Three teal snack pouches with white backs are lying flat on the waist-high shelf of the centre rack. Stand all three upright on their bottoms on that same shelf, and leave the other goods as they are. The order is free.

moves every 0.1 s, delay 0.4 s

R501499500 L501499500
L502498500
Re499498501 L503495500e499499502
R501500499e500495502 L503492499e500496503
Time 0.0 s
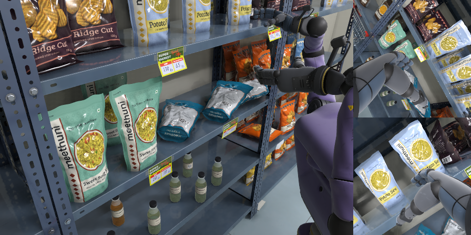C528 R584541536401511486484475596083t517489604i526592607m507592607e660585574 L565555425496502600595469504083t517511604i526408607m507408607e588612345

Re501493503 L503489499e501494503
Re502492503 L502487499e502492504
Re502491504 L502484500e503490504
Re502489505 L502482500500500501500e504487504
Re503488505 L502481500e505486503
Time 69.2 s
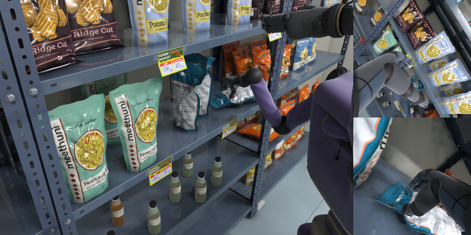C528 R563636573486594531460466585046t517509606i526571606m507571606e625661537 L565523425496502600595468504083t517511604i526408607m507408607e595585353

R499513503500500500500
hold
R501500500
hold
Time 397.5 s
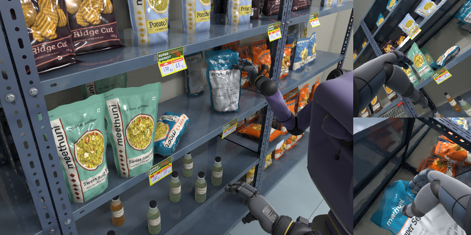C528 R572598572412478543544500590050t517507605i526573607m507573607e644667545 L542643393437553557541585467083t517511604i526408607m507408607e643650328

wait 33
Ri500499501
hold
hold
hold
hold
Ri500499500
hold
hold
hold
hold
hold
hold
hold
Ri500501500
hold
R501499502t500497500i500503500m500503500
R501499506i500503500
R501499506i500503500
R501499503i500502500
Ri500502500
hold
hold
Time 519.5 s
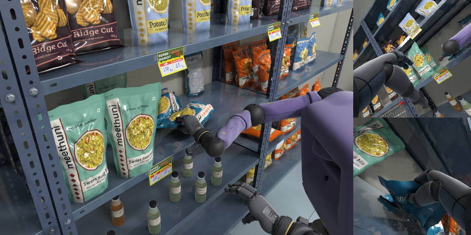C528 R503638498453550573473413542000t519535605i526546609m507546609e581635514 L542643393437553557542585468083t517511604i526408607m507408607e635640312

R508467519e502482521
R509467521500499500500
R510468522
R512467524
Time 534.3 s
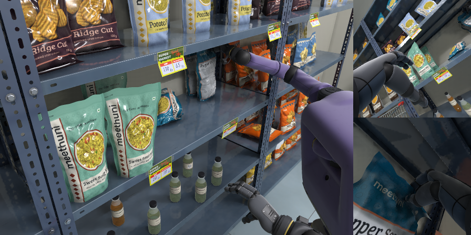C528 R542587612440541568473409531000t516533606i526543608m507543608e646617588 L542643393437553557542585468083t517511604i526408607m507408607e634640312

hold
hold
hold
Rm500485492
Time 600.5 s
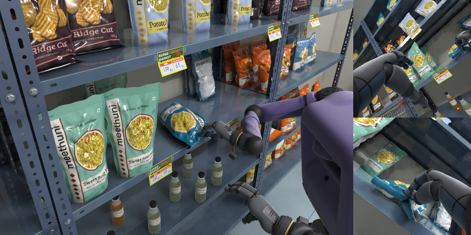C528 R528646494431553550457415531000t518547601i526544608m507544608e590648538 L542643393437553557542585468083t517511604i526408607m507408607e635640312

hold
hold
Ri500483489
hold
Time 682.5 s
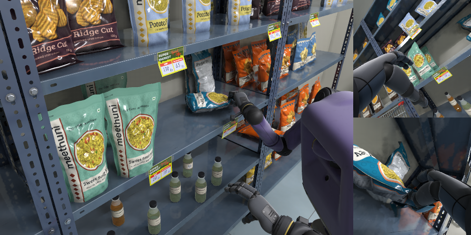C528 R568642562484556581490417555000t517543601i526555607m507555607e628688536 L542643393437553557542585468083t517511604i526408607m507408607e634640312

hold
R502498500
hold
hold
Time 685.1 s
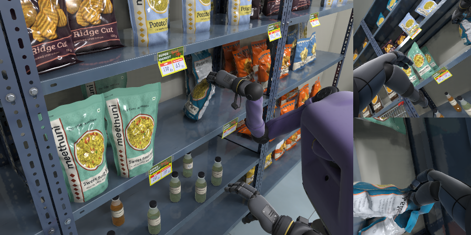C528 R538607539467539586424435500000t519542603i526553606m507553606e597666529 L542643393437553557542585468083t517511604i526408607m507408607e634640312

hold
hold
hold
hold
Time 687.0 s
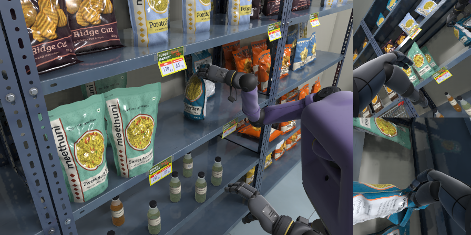C528 R529602540456533583420444479000t518541603i526553606m507553606e597655545 L542643393437553557542585468083t517511604i526408607m507408607e635640312

R501499501e503488510
hold
hold
hold
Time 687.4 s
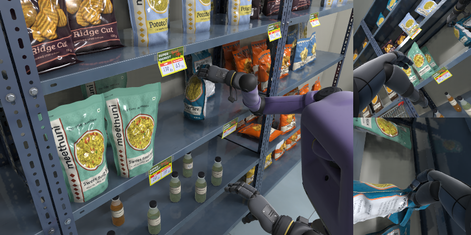C528 R529602540456533583419445480000t518541603i526553606m507553606e599645556 L542643393437553557542585468083t517511604i526408607m507408607e634640312

hold
hold
hold
hold
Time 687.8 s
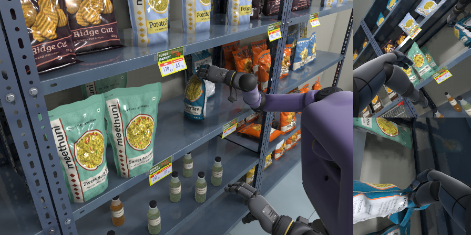C528 R529602540456533583419445479000t517541603i526553606m507553606e600642559 L542643393437553557542585468083t517511604i526408607m507408607e634640312

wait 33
R501497501
R499494502501498499500
R496490504502495499500
R492485506504491498500
R490481508506489497500
R489481509507487496500
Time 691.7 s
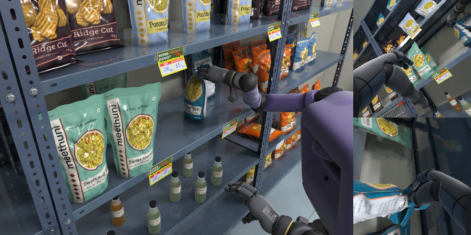C528 R529602540456533583419445479000t517541603i526553606m507553606e600642559 L542643393437553557542585468083t517511604i526408607m507408607e634640312

R488484509507486497500
R487489508506487497500
R488493508506487497500
R488495508507486498500
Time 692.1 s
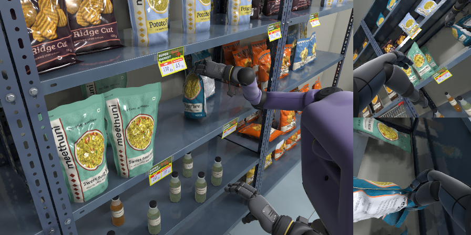C528 R525597542448531579420449467000t517541603i526553606m507553606e602639562 L542643393437553557542585468083t517511604i526408607m507408607e634640312

R487496508507485498500
R486496507507485498500
R486496507508485498500
R486496507508485499500
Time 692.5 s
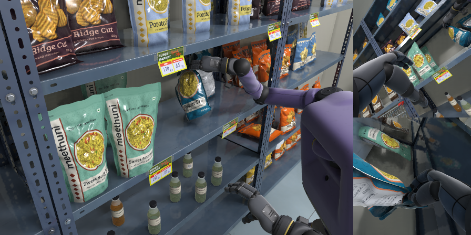C528 R518592546434526570427458447000t515540603i526554607m507554607e606635567 L542643393437553557542585468083t517511604i526408607m507408607e634640312

R487496506507485500500
R488497506506486500500
R489498506506487500500
R490499505507487501500t506518491i500480490m500488495
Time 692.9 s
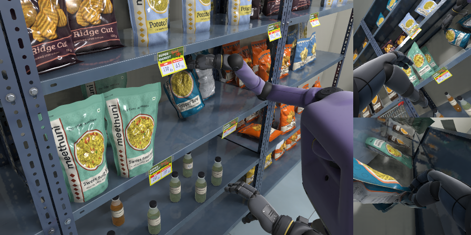C528 R511591549421522557439467427000t513540603i526554607m507554607e610631572 L542643393437553557542585468083t517511604i526408607m507408607e634640312

R491499505507487502500
R491501505506487502500
R490502504506487502500
R491503503507488502500t503515493
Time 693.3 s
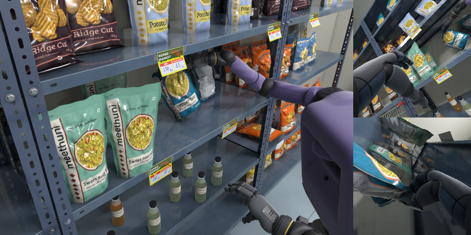C528 R505591551410517541456476413000t514543601i526556608m507556608e612627574 L542643393437553557542585468083t517511604i526408607m507408607e634640312

R492502502506488502500t502514493
R493502502505489502500
R494502501505491503500
R496502501504494502500
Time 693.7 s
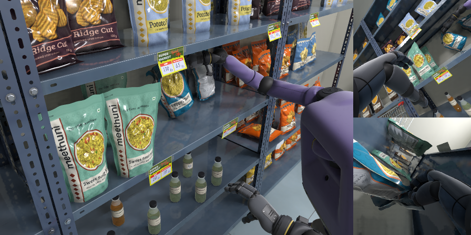C528 R500592553404512524474484405000t518545601i526557608m507557608e609626572 L542643393437553557542585468083t517511604i526408607m507408607e634640312

R498501500502496501500
hold
Rt503515491
Rt502519489
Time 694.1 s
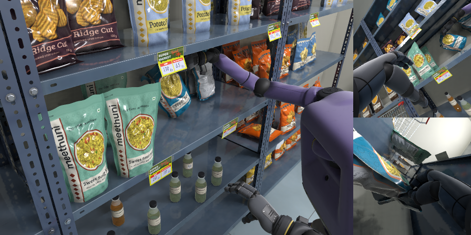C528 R496594554401508509490491401000t518546601i526556608m507556608e604626567 L542643393437553557542585468083t517511604i526408607m507408607e634640312

R502499500
hold
hold
hold
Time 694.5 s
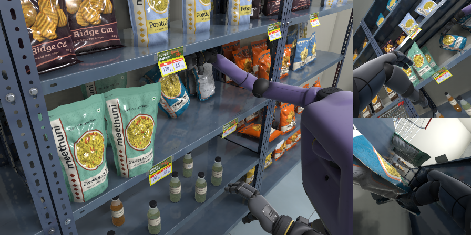C528 R495594554400507506494492400000t519541604i526552606m507552606e602625566 L542643393437553557542585468083t517511604i526408607m507408607e635640312

hold
hold
Ri500485493
R502498499
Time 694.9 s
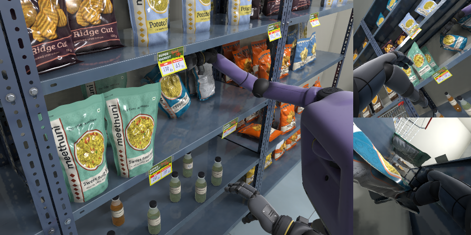C528 R495594554400507506494492400000t520541603i526552606m507552606e602625566 L542643393437553557542585468083t517511604i526408607m507408607e635640312

R507499497501500500500
R514501493502501501500
R523503489502501502500
R530505484503501501500e527508521
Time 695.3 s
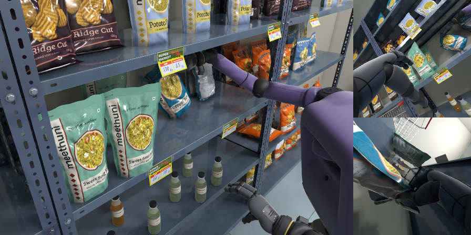C528 R495595554400507506494492400000t519540604i526551605m507551605e602626566 L542643393437553557542585468083t517511604i526408607m507408607e634640312

R535507479504502501500
R538509476504502502500
R537510475504502502500
R534510474505502502500
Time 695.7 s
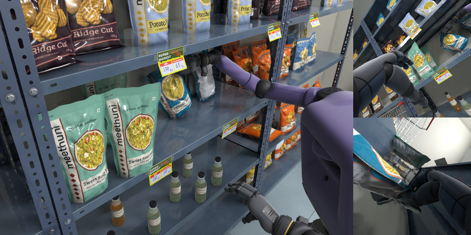C528 R500595551400505507493495400000t519540604i526551606m507551606e608629570 L542643393437553557542585468083t517511604i526408607m507408607e634640312

R531511472504502501500
R528513470504502501500
R527517468504502501500i500484492
R526520467504502501500
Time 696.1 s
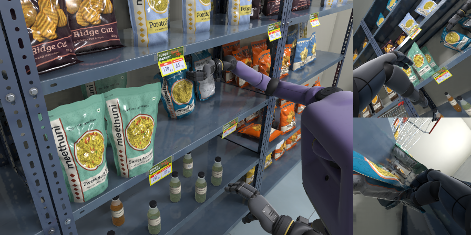C528 R515599542401502511489501401000t520540604i526551606m507551606e622630580 L542643393437553557542585468083t517511604i526408607m507408607e634640312

R525522467504502501500
R523523468504503501500
R521523471504503502500t500520489
R518522474504503502500
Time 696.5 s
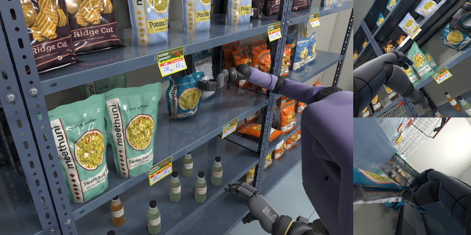C528 R527605529401499515485508401000t520540604i526552606m507552606e630629583 L542643393437553557542585468083t517511604i526408607m507408607e634640312

R515524478505503502500
R513526480505504502500
R512529481505504501500
R512531482505504501500
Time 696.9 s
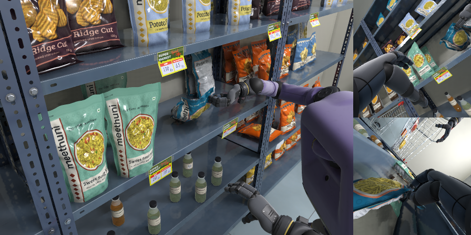C528 R537616515402496518481514403000t520540604i526552606m507552606e629637582 L542643393437553557542585468083t517511604i526408607m507408607e634640312

R511529484505504501500
R509526486505503501500
R506520490504502501500
R504513494
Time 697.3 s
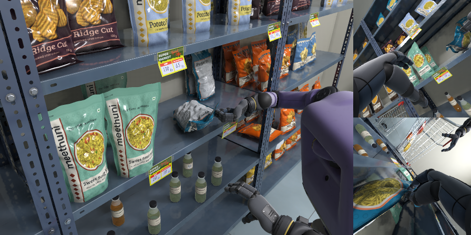C528 R542629506403492523476520405000t521539604i526551605m507551605e626647577 L542643393437553557542585468083t517511604i526408607m507408607e634640312

R503506497501501500500
hold
hold
hold
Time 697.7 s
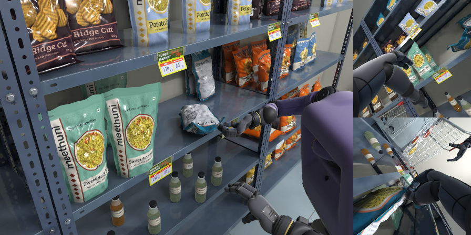C528 R546640500404489527471527408000t521539604i526551606m507551606e626658571 L542643393437553557542585468083t517511604i526408607m507408607e634640312

hold
hold
hold
hold
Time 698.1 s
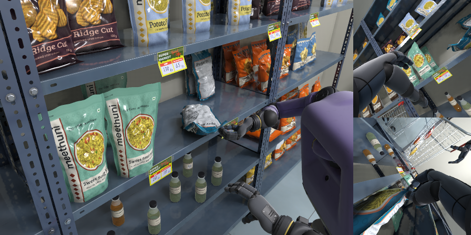C528 R546642499405488528470527409000t521540604i526551606m507551606e626659570 L542643393437553557542585468083t517511604i526408607m507408607e634640312

hold
hold
hold
hold
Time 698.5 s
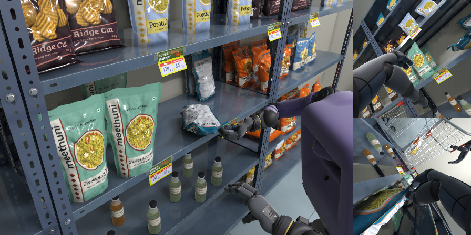C528 R546642500405488528470527409000t521540604i526552606m507552606e626659570 L542643393437553557542585468083t517511604i526408607m507408607e634640312

hold
hold
hold
hold
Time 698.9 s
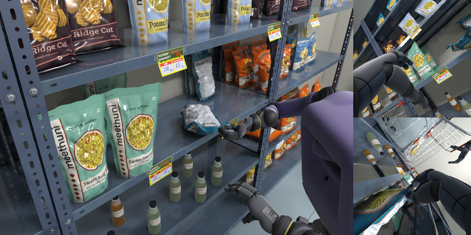C528 R546642500405488528470527409000t520541603i526552606m507552606e626659570 L542643393437553557542585468083t517511604i526408607m507408607e634640312

hold
hold
hold
hold
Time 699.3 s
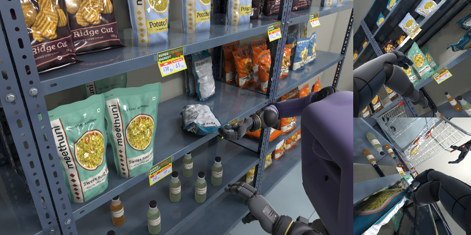C528 R546642500405488528470527409000t519541603i526552606m507552606e626659570 L542643393437553557542585468083t517511604i526408607m507408607e634640312

Rm500491496
hold
hold
hold
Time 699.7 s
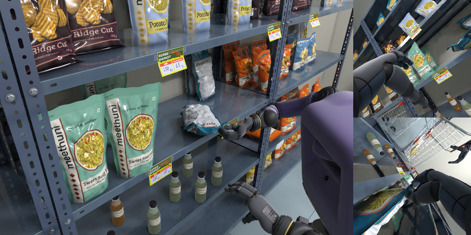C528 R546642499405488527470527409000t520541603i526553606m507553606e626659570 L542643393437553557542585468083t517511604i526408607m507408607e634640312

hold
hold
hold
hold
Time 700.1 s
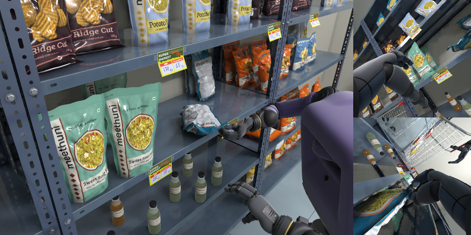C528 R546642499405488527470527409000t516542603i526551606m507551606e626659570 L542643393437553557542585468083t517511604i526408607m507408607e634640312

hold
hold
hold
hold
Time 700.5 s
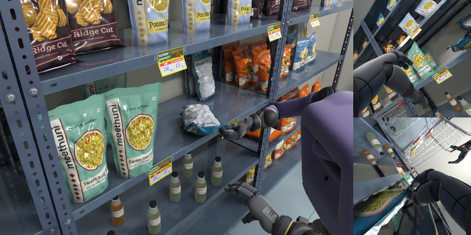C528 R546642499405488528470527409000t517542603i526551606m507551606e626659570 L542643393437553557542585468083t517511604i526408607m507408607e634640312

hold
Rt502521489
hold
hold
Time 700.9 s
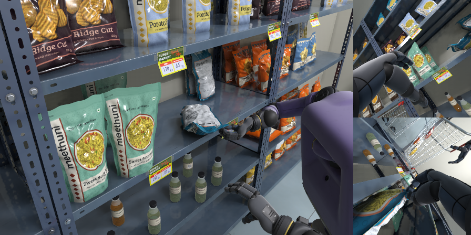C528 R546642499405488528470527409000t518540604i526551605m507551605e626659570 L542643393437553557542585468083t517511604i526408607m507408607e634640312

hold
hold
Rt502522488
hold
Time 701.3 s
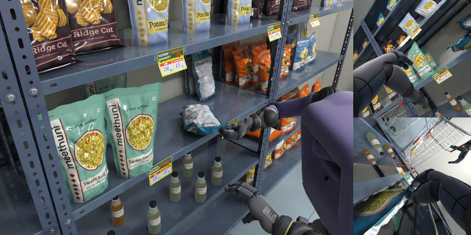C528 R546642499405488528470527409000t518540604i526551606m507551606e626659570 L542643393437553557542585468083t517511604i526408607m507408607e634640312

hold
hold
R500499503500500498500
R499499506501499496500
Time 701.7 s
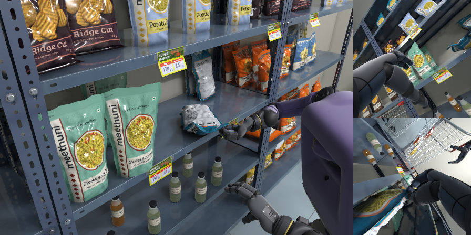C528 R546642499405488528470527409000t519539604i526550605m507550605e626659570 L542643393437553557542585468083t517511604i526408607m507408607e634640312

R497498511501498493500
R496499513501498491500
R495499514501497490500
R496499514501497490500
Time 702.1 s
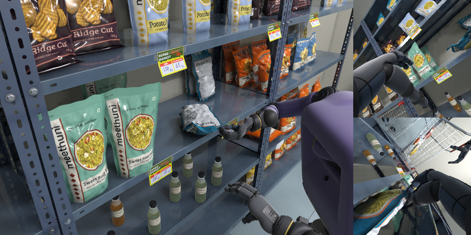C528 R546642500404490527471528408000t517537605i526550605m507550605e626659571 L542643393437553557542585468083t517511604i526408607m507408607e634640312

R497499512501498492500
R498499508501498495500
R499499504500499497500
R501499501500500499500
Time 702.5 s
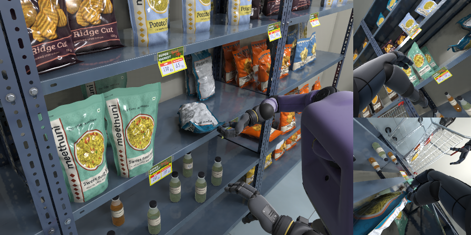C528 R544643504403501523478533408000t517539604i526551606m507551606e627650576 L542643393437553557542585468083t517511604i526408607m507408607e634640312

Rm500491496
R501498500i500483491
hold
hold
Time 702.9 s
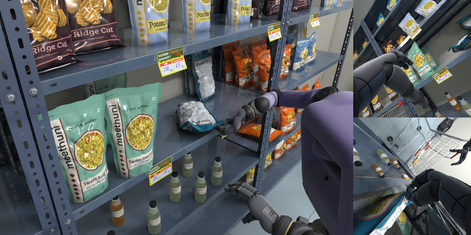C528 R543643508403509521484535408000t515539604i526552606m507552606e628644579 L542643393437553557542585468083t517511604i526408607m507408607e634640312

R502499501t503519490i500485492m500492496
R503499501t501502499i500498498m500503500
R503499501t501476503i500516501m500518501
R502499501t501468502i500525501m500524501
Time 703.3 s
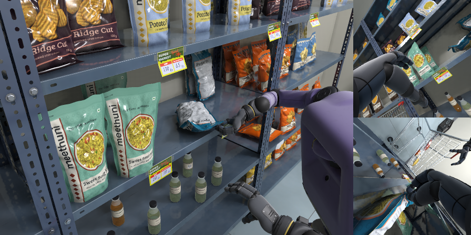C528 R543643508403509521484535408000t516539604i526552606m507552606e628644579 L542643393437553557542585468083t517511604i526408607m507408607e634640312

Rt501467501i500525500m500523500
R502499501t500478499i500513499m500519498
Rm500512498
R503498501t499495499
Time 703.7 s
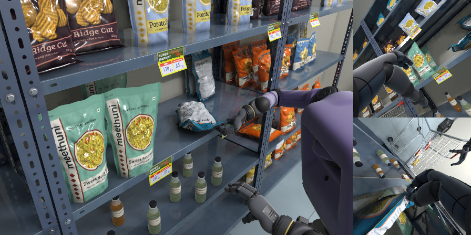C528 R544643508403509521484535408004t517536605i526556606m507556606e628644579 L542643393437553557542585468083t517511604i526408607m507408607e634640312

R504498502500500499500m500503499
R506498504500499498500m500501500
R509497506501498496500m500498500
R511496508501497495500m500497501
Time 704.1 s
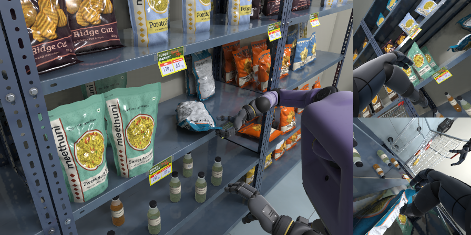C528 R544643508403509521484535408061t517504606i526580606m507580606e629644579 L542643393437553557542585468083t517511604i526408607m507408607e634640312

R512495509501496494500
R513495509501496494500
R512496509502496494500i500499500m500498500
R511496508501497494500
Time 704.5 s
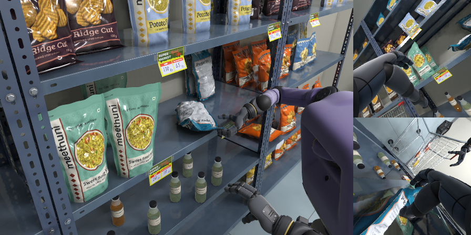C528 R546643510403513519486536408063t517502605i526581606m507581606e631641581 L542643393437553557542585468083t517511604i526408607m507408607e634640312

R508497506501498495500
R506497504501498497500
hold
hold
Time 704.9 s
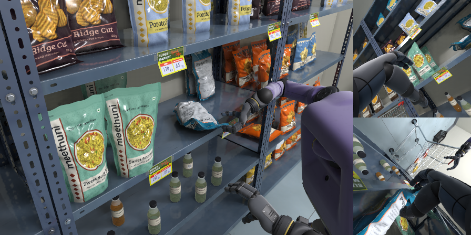C528 R551641513403521514495539408061t517502605i526578606m507578606e637632585 L542643393437553557542585468083t517511604i526408607m507408607e634640312

hold
hold
hold
hold
